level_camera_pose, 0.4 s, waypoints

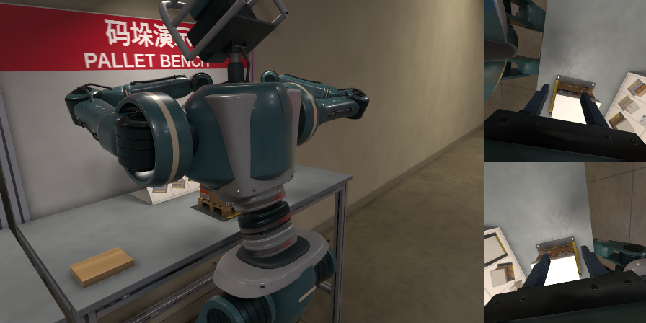R 92 222 1131, 0 100 0, 71 0 -71, 60. L -118 224 921, 0 100 0, -70 0 71, 60. Base. Camera 444, -1 26 97, 100 4 0
R523555533500600500571500429060 L470556480500600500430500571060 B500500500

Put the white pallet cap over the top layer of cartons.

done
